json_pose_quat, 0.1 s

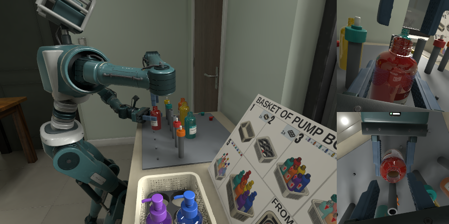R 335 -223 972, 0 0 -100, 70 72 0, 46. L 339 -228 895, 51 -86 0, -86 -51 0, 53. Base. Camera -114 -1010 1241, 52 78 -34, 82 -57 -4
{"right": {"position": [0.335, -0.223, 0.972], "rotation": [0.002, 0.377, 0.926, 0.001], "gripper": 0.046}, "left": {"position": [0.339, -0.228, 0.895], "rotation": [0.348, 0.616, -0.350, 0.614], "gripper": 0.053}, "base": [0.000, 0.000, 0.000]}

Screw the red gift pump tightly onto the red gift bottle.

{"right": {"position": [0.334, -0.246, 0.987], "rotation": [0.002, 0.328, 0.945, 0.001]}, "left": {"gripper": 0.043}}
